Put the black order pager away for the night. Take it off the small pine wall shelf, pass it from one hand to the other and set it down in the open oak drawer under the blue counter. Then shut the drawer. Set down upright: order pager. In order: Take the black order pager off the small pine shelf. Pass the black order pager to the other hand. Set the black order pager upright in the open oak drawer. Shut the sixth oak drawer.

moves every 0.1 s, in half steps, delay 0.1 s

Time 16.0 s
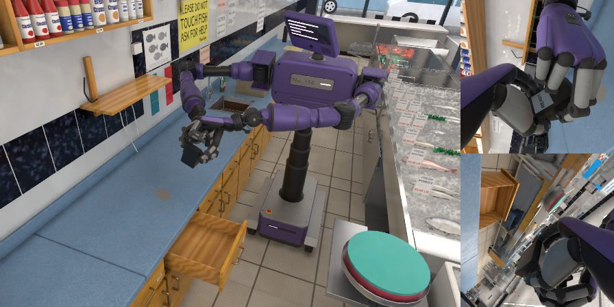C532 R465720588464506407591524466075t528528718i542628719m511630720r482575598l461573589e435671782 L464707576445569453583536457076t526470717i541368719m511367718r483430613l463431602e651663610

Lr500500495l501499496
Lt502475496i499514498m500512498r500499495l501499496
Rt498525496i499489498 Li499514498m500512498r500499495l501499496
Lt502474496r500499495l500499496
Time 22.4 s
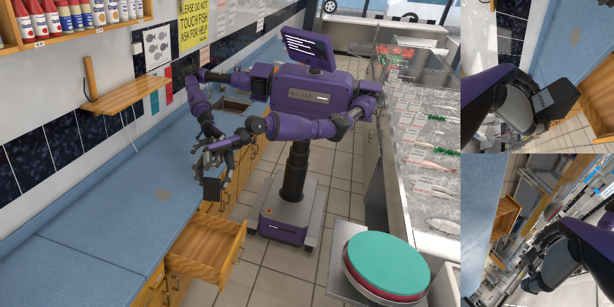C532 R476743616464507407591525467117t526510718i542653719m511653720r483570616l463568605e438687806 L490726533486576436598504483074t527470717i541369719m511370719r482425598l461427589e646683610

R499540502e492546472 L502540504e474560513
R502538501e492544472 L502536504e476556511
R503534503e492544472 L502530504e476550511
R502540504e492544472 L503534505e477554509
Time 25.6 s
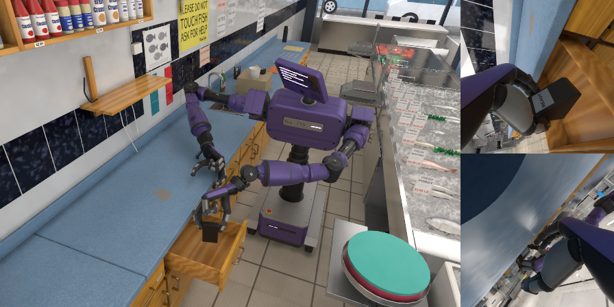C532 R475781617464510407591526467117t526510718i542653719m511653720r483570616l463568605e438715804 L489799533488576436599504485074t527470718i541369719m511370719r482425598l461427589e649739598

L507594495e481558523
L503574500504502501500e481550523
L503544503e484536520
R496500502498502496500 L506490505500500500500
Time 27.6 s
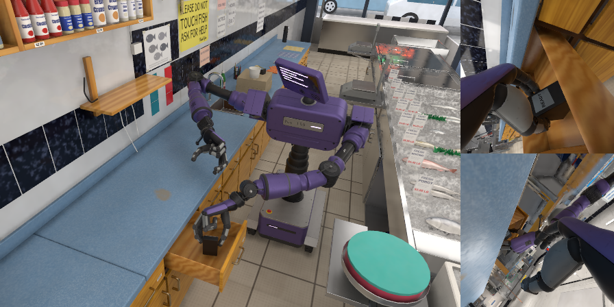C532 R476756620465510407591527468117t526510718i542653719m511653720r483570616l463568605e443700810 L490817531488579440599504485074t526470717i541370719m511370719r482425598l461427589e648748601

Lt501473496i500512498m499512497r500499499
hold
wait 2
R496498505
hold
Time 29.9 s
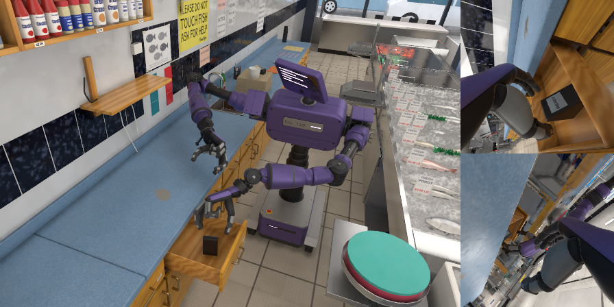C532 R476756619465509407591527468117t526510718i542653719m511653720r483570616l463568605e443701811 L496797538486577438599505485113t526488718i542349719m511349719r483430614l463432603e659736592

L534466502e513478490
L517488501
Lt500499500
hold
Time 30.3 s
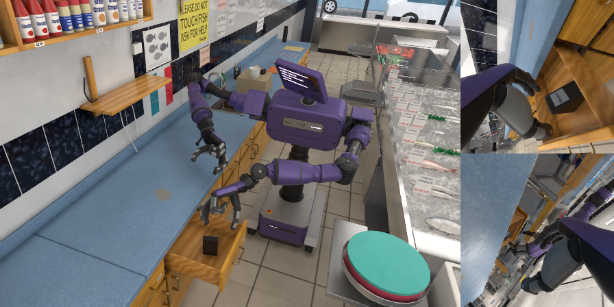C532 R476756619465509407591527468117t526510718i542653719m511653720r483570616l463568605e443700811 L500793538487578439599505485113t526488718i541349719m511349719r483430616l462431604e663732589

hold
hold
L504500501
L509498502502496501500t500491500i500509500m500508500
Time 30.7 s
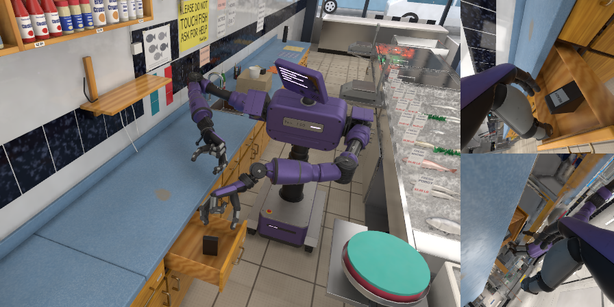C532 R476756619464509407591527468117t526510718i542653719m511653720r483570616l463568605e443700811 L500793538488579440599504485113t527488718i541349719m511349719r483430616l462431604e662731589

L517496501503490503500t500488500i500512500m500512500
L527496499507484504500t500488500i500512500m500512500
L537494499513478503500t500490500i500512500m500511500
L544494497516472503500t500491500i500512500m500511500
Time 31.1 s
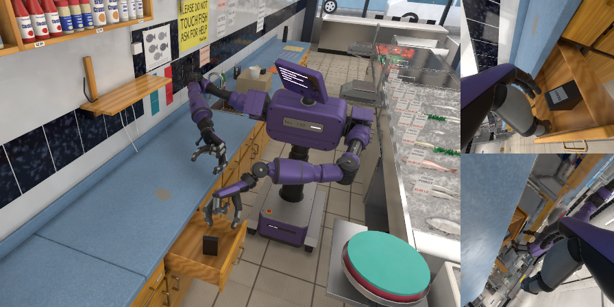C532 R476756619465509407591527468117t526510718i542653719m511653720r483570616l463568605e443700811 L506792538492582443600508497083t527473718i541364719m511364719r483430616l462431604e666732587

L547494497516468503500t500491500i500512500m500511500
L547498497516468503500t500491500i500512500m500511500
L547498497516468500500t500491500i500512500m500511500e499504502
L548500498516466500500t499490500i500512500m500511500e495500503
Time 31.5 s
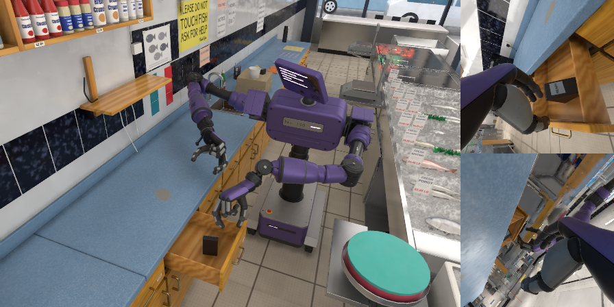C532 R476756619465509407591527468117t526510718i542653719m511653720r483570616l463568605e443701811 L517792537501588453597511522056t527462718i542381719m511379719r483430616l462431604e671733585

L547498500517466501500t499490500i500512500m500511500
L548498501517466501500t500489500i500506500m500511500
L551498498516466500500t500489500i500506500m500504500
L550496499517468498500t500489500m500504500
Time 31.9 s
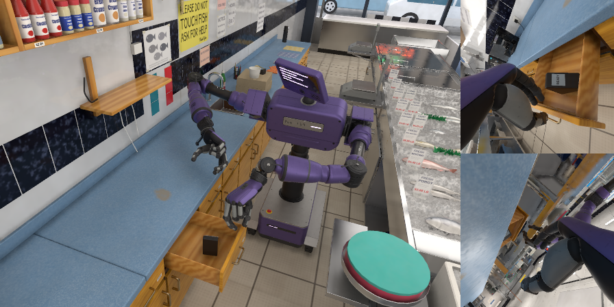C532 R476756619465509407591527468117t526510718i542653719m511653720r483570616l463568605e443700810 L528792537507594466588510547030t526448718i542392720m511392719r483430616l462431604e675734584

L550494499517468498500t500498499i500503499r499500499
L551494498517468498500t501492497i499506498m500508498r499500496l501500497e495498503
L552498496517466498500t500498500i500501500m500501500r499500500l501500500e496500502
L548500495517466498500t501491498i499503499m500502499r500499498l501500498e492504504
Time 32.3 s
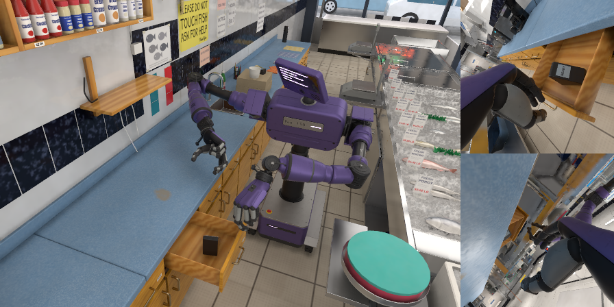C532 R476756619465509407591527468117t526510718i542653719m511653720r483570616l463568605e443700810 L539792538511597480573506568016t527440716i541398718m511397718r482430614l463431603e678733582

L540508499517468498500t501486496i499506498m500503498r500500495l501499496
L528516497514470499500t499502501i500499501m500499501r500500501l500500501
L517528498514472499500t499502501i500499501m500501501r500499500l501500500
L507540498514474499500t499510503i501495502m500496502r500500504l500501504
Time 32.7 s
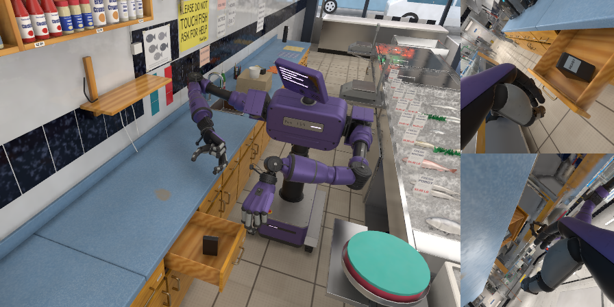C532 R476756619464509407591527468117t526510718i542653719m511653720r483570616l463568605e443700810 L546796538511599495556498583013t526437716i541398719m511397719r482430613l463431602e678736583

L504546498511476499500i501497501m500498501
L501544498510476500500
L500544500509476502500i500499500
L499546502509476502500l501500500e465524518
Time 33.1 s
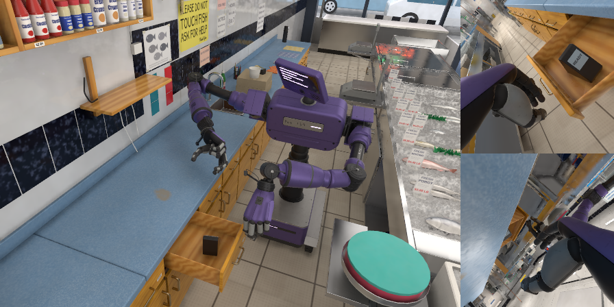C532 R476756619464509407591527468117t526510718i542653719m511653720r483570616l463568605e443700810 L546806538510599507539489592020t526441717i542395720m511395719r483430615l462432605e673741585

L499546502509476502500
L485540506508480506500e468516517
L460530517505488512500e467498515
L440514526500494516500e467476512
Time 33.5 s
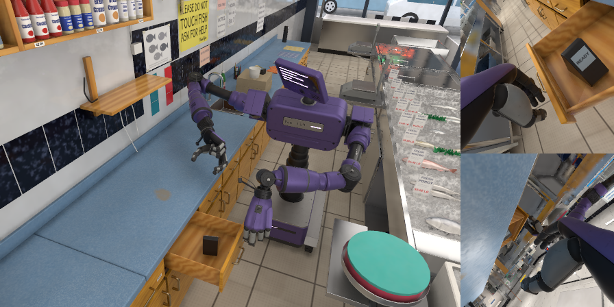C532 R476756619464509407591527468117t526510718i542653719m511653720r483570616l463568605e443700810 L542816539504599516526483595020t526442717i541395720m511395719r483430615l463432604e668742588

L431498531496500517500e468466510
L424492533494504521500e473484511
L418492537492506522500e473512514
L420494535494506523500i501500500e476530517
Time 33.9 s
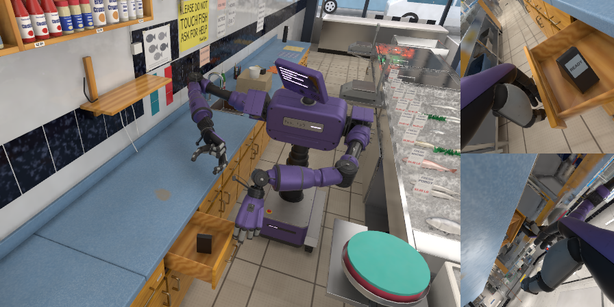C532 R476756619464509407591527468117t526510718i542653719m511653720r483570616l463568605e443700810 L525816545492599514528489595021t526442717i541395719m511395719r483430615l463432604e663737589

L419496532494508526500e479536516
L421496531494508529500e483538517
L422500532494506529500e483542517
L422502535494506529500e480546518
